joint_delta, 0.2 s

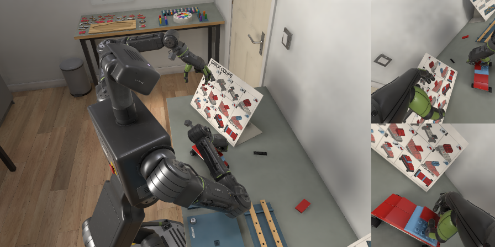R joints 41 12 -73 115 7 -102 73, 392 33 87, 3 0 -100, 100 5 3, 10, tips 18 29 107, 18 64 108, 6 43 74, -10 40 66, -21 39 59. L joints 114 73 -98 113 102 -64 1, 444 269 327, 0 0 -100, -77 64 0, 75, tips 15 -2 124, 24 -92 125, 6 -92 125, -10 -40 66, -21 -40 59. Torso joints 465. Base. Camera -133 -657 1061, 35 65 -68, 85 -52 -5

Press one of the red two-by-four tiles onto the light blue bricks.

R500500500500500500500497t500502500i500498500m500500500r500500500l500500500 L500500500500500500500499t500500500m500500500l500500500 B500500500
